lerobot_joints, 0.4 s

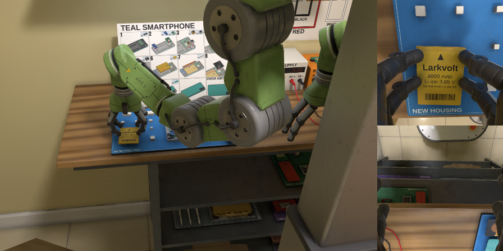R joints -37 -68 78 108 105 165 52, 237 -81 139, 0 0 -100, 0 100 0, 126, tips 18 -74 147, 18 74 147, -18 74 147, -18 -74 147. L joints 32 -13 59 58 46 -118 94, 476 411 38, 17 -1 -98, -9 -100 0, 38, tips 18 27 147, 18 -27 146, -18 -31 147, -18 31 147. Torso joints 715. Camera -478 405 691, 81 -16 -56, -18 -98 2
{"right_j1.pos": -36.8, "right_j2.pos": -67.6, "right_j3.pos": 77.6, "right_j4.pos": 108.1, "right_j5.pos": 105.2, "right_j6.pos": 164.6, "right_j7.pos": 51.9, "right_grip.pos": 100, "right_thumb_x.pos": 18.4, "right_thumb_y.pos": -73.8, "right_thumb_z.pos": 146.7, "right_index_x.pos": 18.4, "right_index_y.pos": 73.7, "right_index_z.pos": 146.7, "right_middle_x.pos": -18.4, "right_middle_y.pos": 73.6, "right_middle_z.pos": 146.7, "right_ring_x.pos": -18.4, "right_ring_y.pos": -73.7, "right_ring_z.pos": 146.7, "left_j1.pos": 31.6, "left_j2.pos": -12.9, "left_j3.pos": 59.0, "left_j4.pos": 58.0, "left_j5.pos": 45.6, "left_j6.pos": -117.9, "left_j7.pos": 94.0, "left_grip.pos": 30, "left_thumb_x.pos": 18.4, "left_thumb_y.pos": 27.5, "left_thumb_z.pos": 146.6, "left_index_x.pos": 18.4, "left_index_y.pos": -26.5, "left_index_z.pos": 146.3, "left_middle_x.pos": -18.4, "left_middle_y.pos": -30.7, "left_middle_z.pos": 147.3, "left_ring_x.pos": -18.4, "left_ring_y.pos": 31.4, "left_ring_z.pos": 146.9, "t1.pos": 715.4}

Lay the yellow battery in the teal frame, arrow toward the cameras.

{"right_j1.pos": -36.7, "right_j2.pos": -67.6, "right_j3.pos": 77.7, "right_j4.pos": 108.2, "right_j5.pos": 105.2, "right_j6.pos": 164.6, "right_j7.pos": 51.9, "right_grip.pos": 100, "right_thumb_x.pos": 18.4, "right_thumb_y.pos": -73.8, "right_thumb_z.pos": 146.7, "right_index_x.pos": 18.4, "right_index_y.pos": 73.6, "right_index_z.pos": 146.7, "right_middle_x.pos": -18.4, "right_middle_y.pos": 73.6, "right_middle_z.pos": 146.7, "right_ring_x.pos": -18.4, "right_ring_y.pos": -73.6, "right_ring_z.pos": 146.7, "left_j1.pos": 31.6, "left_j2.pos": -13.3, "left_j3.pos": 60.3, "left_j4.pos": 57.9, "left_j5.pos": 46.6, "left_j6.pos": -119.4, "left_j7.pos": 94.9, "left_grip.pos": 32, "left_thumb_x.pos": 18.4, "left_thumb_y.pos": 28.1, "left_thumb_z.pos": 146.7, "left_index_x.pos": 18.4, "left_index_y.pos": -28.2, "left_index_z.pos": 147.1, "left_middle_x.pos": -18.4, "left_middle_y.pos": -24.3, "left_middle_z.pos": 146.4, "left_ring_x.pos": -18.4, "left_ring_y.pos": 23.7, "left_ring_z.pos": 146.7, "t1.pos": 715.3}
